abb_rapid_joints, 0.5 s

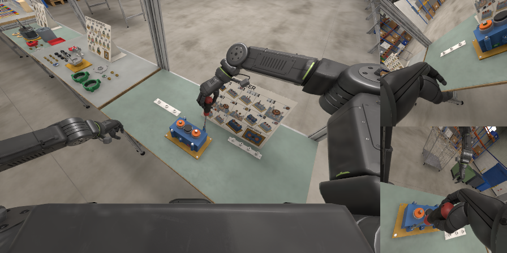R joints 94 35 -99 85 128 -67 -68, 506 -73 1154, 0 0 -100, -32 95 0, 26, tips 14 20 104, 20 59 105, 5 58 105, -9 36 47, -18 36 42. L joints 35 87 -61 127 42 -42 49, 421 324 1042, 0 0 -100, -99 17 0, 10, tips 13 -24 105, 13 -56 106, 5 -37 62, -9 -34 55, -18 -33 50. Torso joints 891. Base. Head 0 56. Camera 124 2 1549, 56 0 -83, 0 -100 0
T_ROB_R: MoveAbsJ [93.5,35.3,-98.7,85.4,127.7,-66.6,-68.4], vmax, fine, tool0;
T_ROB_R: g_MoveTo 25.9;
T_ROB_R: Set_thumb [13.6,19.8,104.0];
T_ROB_R: Set_index [20.1,58.9,105.2];
T_ROB_R: Set_middle [5.3,57.8,105.3];
T_ROB_R: Set_ring [-8.9,36.2,47.1];
T_ROB_R: Set_little [-18.5,35.5,42.5];
T_ROB_L: MoveAbsJ [34.7,86.8,-61.1,127.0,42.3,-42.4,49.5], vmax, fine, tool0;
T_ROB_L: g_MoveTo 9.9;
T_ROB_L: Set_thumb [13.0,-23.7,105.0];
T_ROB_L: Set_index [12.7,-55.7,105.7];
T_ROB_L: Set_middle [5.4,-36.7,62.3];
T_ROB_L: Set_ring [-8.5,-33.9,55.3];
T_ROB_L: Set_little [-18.1,-33.2,49.7];
Set_torso [890.9];
Set_base [0.0,0.0,0.0];
Set_head [0.0,55.9];

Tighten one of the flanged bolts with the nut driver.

T_ROB_R: MoveAbsJ [98.8,40.9,-105.7,96.9,118.7,-48.7,-40.0], vmax, fine, tool0;
T_ROB_R: g_MoveTo 11.0;
T_ROB_R: Set_thumb [15.6,40.6,97.3];
T_ROB_R: Set_index [18.5,47.1,102.1];
T_ROB_R: Set_middle [5.1,48.4,102.2];
T_ROB_R: Set_ring [-9.1,36.4,47.1];
T_ROB_R: Set_little [-18.2,35.5,42.4];
T_ROB_L: MoveAbsJ [34.8,86.7,-61.0,126.9,42.4,-42.5,49.3], vmax, fine, tool0;
T_ROB_L: g_MoveTo 9.6;
T_ROB_L: Set_thumb [12.8,-23.2,105.0];
T_ROB_L: Set_index [12.6,-55.4,105.7];
T_ROB_L: Set_middle [5.3,-36.0,61.7];
T_ROB_L: Set_ring [-8.6,-33.9,55.0];
T_ROB_L: Set_little [-18.1,-33.3,49.7];
Set_base [0.0,-0.1,0.0];
Set_head [-0.1,55.9];
